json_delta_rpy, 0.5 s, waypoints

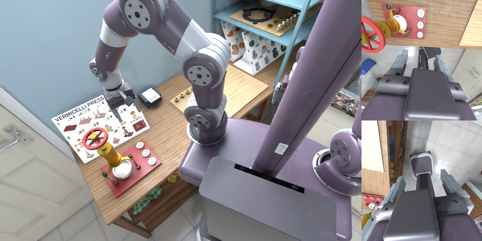R 370 -50 311, 0 0 -100, 0 -100 0, 94. L 37 504 395, 0 0 -100, 83 -55 0, 70. Base. Camera -276 54 948, 50 35 -79, 43 -90 -12

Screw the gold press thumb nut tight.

{"done": true}
